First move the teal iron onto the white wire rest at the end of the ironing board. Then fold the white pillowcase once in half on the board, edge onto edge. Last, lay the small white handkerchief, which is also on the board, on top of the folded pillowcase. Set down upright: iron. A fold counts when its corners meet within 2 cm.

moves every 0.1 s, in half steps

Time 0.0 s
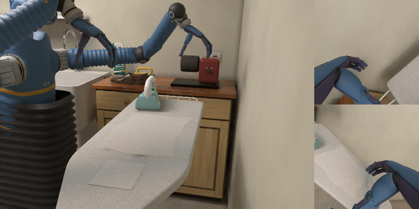C517 R450537497500600500598500478116t515473639i523611642m506611642r489611637e348546431 L554542612500600500402500522116t515527639i523389642m506389642r490388637e481553711

R497496504 L497496504
L487500501t500497501i500504500m500504500r500504500
L470504498500498500500t500494502i500507500m500507500r500507500
L447512491t500491502i500510500m500510500r500510500
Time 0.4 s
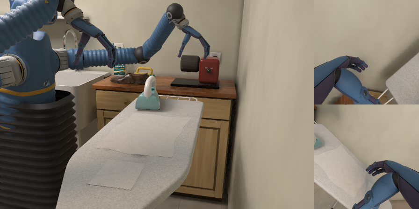C517 R450537497500600500598500478116t515473639i523611642m506611642r489611637e348546431 L550543612500600500402500521112t515522640i523395642m506395642r490394637e481554712

L425516486500496500500t500490501i500510500m500510500r500510500
R500496502 L410520483500496500500t500492503i500510500m500510500r500510500
L404522482500496500500t500492501i500510500m500510500r500510500e498520510
L400524481500494502500t500496500i500505500m500505500r500505500e494496521
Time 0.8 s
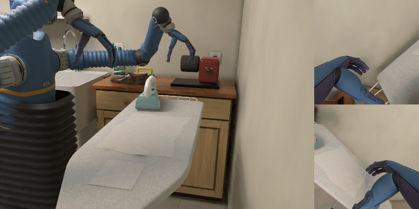C517 R451537497500600500598500478116t515473639i523611642m506611642r489611637e348546431 L534548608501600500402501519090t515512643i523407642m506407642r490406637e480558715

L398524481500494502500t500495498i500504500m500504500r500504500e489460530
L397522483500496502500t499498502e489450530
L397526483500496502500t500489500i500509500m500506500e491454523
L404524482500496502500t500502500i500501500m500501500e492450511
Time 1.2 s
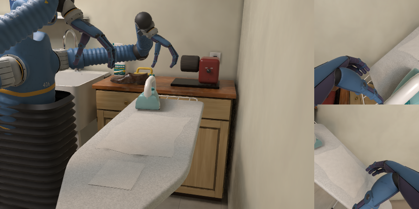C517 R450537497500600500598500478116t515473639i523611642m506611642r489611637e348547431 L511554603501600500401501515075t515505644i523415642m506413642r490410637e478549721

L412516483500496502500t500501498i500499500e492452509
L427514489500496502500t500501497i500496500e494458501
L446514493e494462501
L470506496e495472503
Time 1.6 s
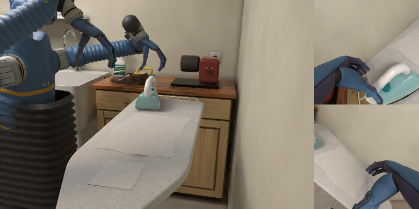C517 R451537497500600500598500478116t515473639i523611642m506611642r489611637e348546431 L497558600500600500401500513080t515506641i523412642m506412642r490410637e476539723

L488498499e498486502
L496500501
hold
L497498504500498500500
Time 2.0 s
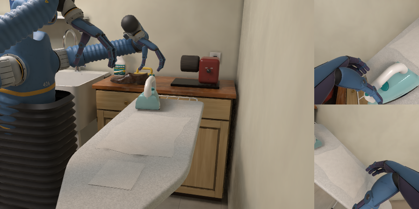C517 R451537497500600500598500478116t515473639i523611642m506611642r489611637e348546431 L496558600500600500401500513079t515506642i523411642m506412642r490410637e475537723

hold
hold
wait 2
R497496504 L497494504
hold
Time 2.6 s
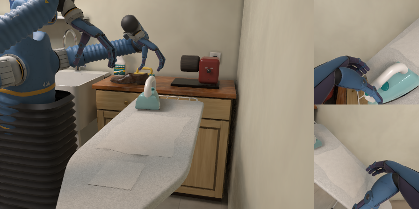C517 R451537497500600500598500478116t515473639i523611642m506611642r489611637e348546431 L496558600500600500401500512079t515506642i523411642m506411642r490410637e475537723

L497494504
hold
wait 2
L499510504t500497501i500503500m500503500r500504500
L499528504t500495501i500505500m500505500r500507500
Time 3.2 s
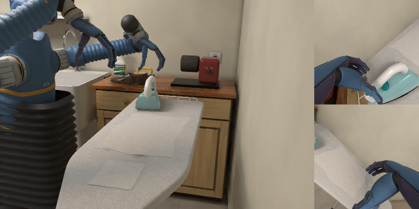C517 R450537497500600500598500478116t515473639i523611642m506611642r489611637e348546431 L496558600500600500401500512078t515505642i523412642m506412642r490411637e475537723

L500546502i500505500m500505500r500505500
L500556502498502500500t500496501i500505500m500505500r500505500
L500560502t500495501i500505500m500505500r500504500
L499556504i500502500m500501500e501530504
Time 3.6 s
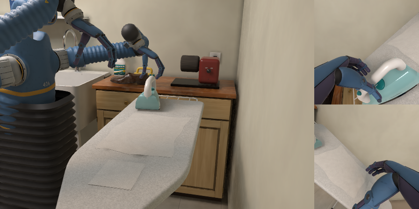C517 R451537497500600500598500478116t515473639i523611642m506611642r489611637e348546431 L497568600500600500401500513067t515500643i523418642m506418642r490418637e476544725

L500544502t500488502i500506499m500503499
L498530502t500499500i500501500m500501500
L497516504t500496501i500503500m500503500
L499502504t500505499i500498501m500500501
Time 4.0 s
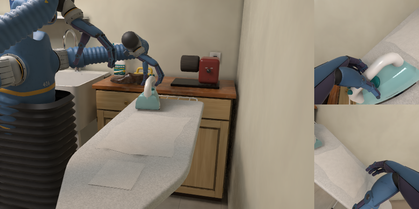C517 R450537497500600500598500478116t515473639i523611642m506611642r489611637e348546431 L497577600500600500401500513056t515493644i523422642m506421642r490420637e476548726

Li500499500
Lm500499500
hold
Lt500497500i500504500m500504500r500503500
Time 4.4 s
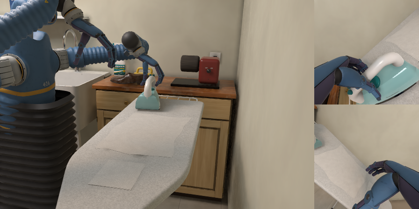C517 R450537497500600500598500478116t515473639i523611642m506611642r489611637e348546431 L497577600500600499401500513060t515496644i523422642m506421642r490420637e476548726

Lt500496500i500505500m500505500r500505500
Lt500495500i500505500m500505500r500505500
Lt499495500i500505500m500505500r500505500
Lt499495500i500505500m500505500r500505500
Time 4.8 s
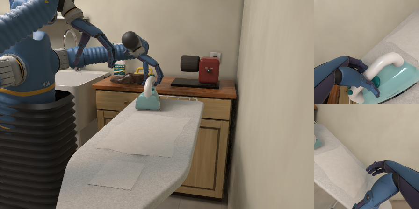C517 R450537497500600500598500478116t515473639i523611642m506611642r489611637e348546431 L497577600500600499401500513045t515488644i523429642m506429642r490427637e476548726

Lt500495500i500505500m500505500r500505500
Lt500499500i500505500m500505500r500505500
Lt500501500i500505500m500505500r500505500
Li500505500m500505500r500505500
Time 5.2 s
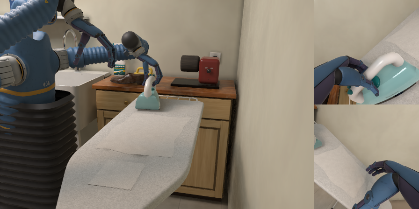C517 R450537497500600500598500478116t515473639i523611642m506611642r489611637e348546431 L497577600500600499401500513037t515487644i523436642m506435642r490434637e476548726

Li500505500m500505500r500505500
Li500505500m500505500r500505500
Li500505500m500505500r500505500
Li500505500m500505500r500505500
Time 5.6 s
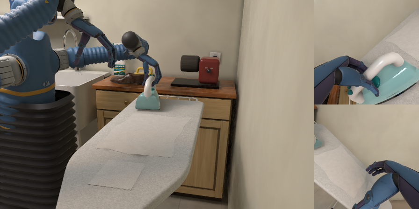C517 R450537497500600500598500478116t515473639i523611642m506611642r489611637e348546431 L497577600500600499401500513031t515488644i523442642m506442642r490440637e476548726

Li500505500m500505500r500505500
Li500505500m500505500r500505500
Li500505500m500505500r500500499
Li500501500m500505500r500499499
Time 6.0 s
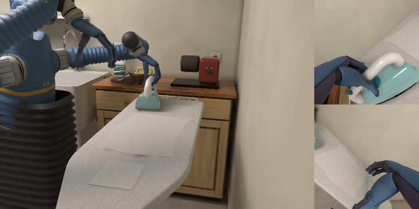C517 R451537497500600500598500478116t515473639i523611642m506611642r489611637e348546431 L497577600500600499401500513025t515488644i523447643m506448642r490443637e476548726

Li500499500m500505500
Lm500505500
Lt500494501i499505498m500501499
Lt501482501i498511495m500503497r500502499
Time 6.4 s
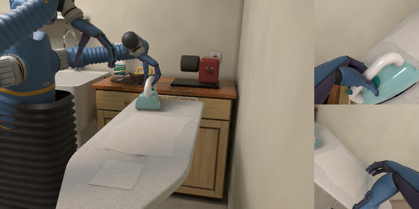C517 R450537497500600500598500478116t515473639i523611642m506611642r489611637e348546431 L497577600500600499401500513020t515486645i523448642m506452642r490442637e476548726

Lt501471500i497516493m500505495r500504499
Lt501471499i497515493m500506496
Lt502472499i497517494m500507497r500504498
Lt502475498i497517493r500505498
Lt502476498i497518493
hold
L500492502
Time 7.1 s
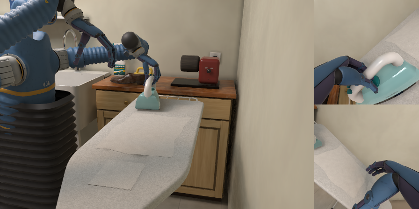C517 R450537497500600500598500478116t515473639i523611642m506611642r489611637e348546431 L497577600500600499401500513013t514480645i523449642m506455641r490444637e476548726

L500474502
L501454504
L507436514500506500500
L513426525500512500500
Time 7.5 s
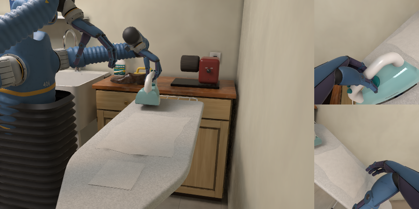C517 R451537497500600500598500478116t515473639i523611642m506611642r489611637e348546431 L498572601500600499401500514013t514479645i523448642m506454641r489443637e475545726

L516442532500522498500e485486534
L517466534500530498500e483504543
L519484537500536500500m499505498r500506498e480514549
L521488535500538500500e479520551
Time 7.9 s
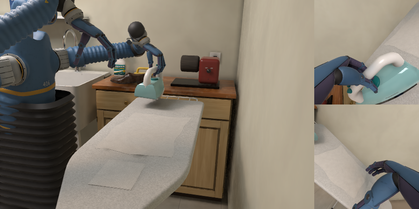C517 R450537497500600500598500478116t515473639i523611642m506611642r489611637e348546431 L501565607500600500406500533013t514479645i523448642m506454641r489443637e471545735

L519488535500538500500e480520547
L519492537500538500500e480526547
L519492537498538500500e481528541
L519488535498538500500e479518541
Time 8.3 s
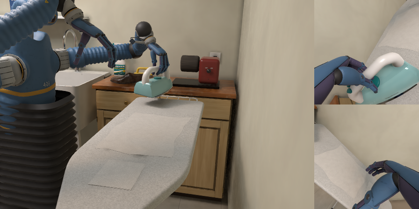C517 R451537497500600500598500478116t515473639i523611642m506611642r489611637e348546431 L506565615500600500421500561013t514479645i523448642m506454642r489444638e467549745

L519492537500536500500
L519488535498536498500
L521492537498538500500
L521494535500538500500
